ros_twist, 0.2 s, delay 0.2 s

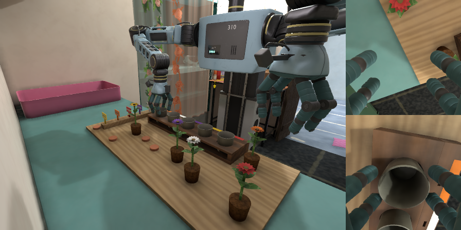R 317 -181 86, 0 0 -100, -99 -17 0, 54, tips 19 -35 131, 19 35 131, -19 35 131, -19 -35 131. L 442 359 238, 1 0 -100, -44 -90 0, 58, tips 19 37 131, 19 -37 131, -19 -37 131, -19 36 131. Base. Camera 823 445 368, -64 -68 -36, -73 68 0

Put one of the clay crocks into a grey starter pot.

right_twist: {linear: {x: -0.003, y: -0.001, z: 0.070}, angular: {x: 0.00, y: 0.00, z: 0.00}}
right_gripper: {position: 0.054}
right_thumb: {thumb_x: 0.000, thumb_y: 0.000, thumb_z: 0.000}
right_index: {index_x: 0.000, index_y: 0.000, index_z: 0.000}
right_middle: {middle_x: 0.000, middle_y: 0.000, middle_z: 0.000}
right_ring: {ring_x: 0.000, ring_y: 0.000, ring_z: 0.000}
left_twist: {linear: {x: -0.002, y: 0.000, z: 0.001}, angular: {x: 0.00, y: 0.00, z: 0.00}}
left_gripper: {position: 0.058}
left_thumb: {thumb_x: 0.000, thumb_y: 0.000, thumb_z: 0.000}
left_index: {index_x: 0.000, index_y: 0.000, index_z: 0.000}
left_middle: {middle_x: 0.000, middle_y: 0.000, middle_z: 0.000}
left_ring: {ring_x: 0.000, ring_y: 0.000, ring_z: 0.000}
cmd_vel: {linear: {x: 0.000, y: 0.000}, angular: {z: 0.00}}
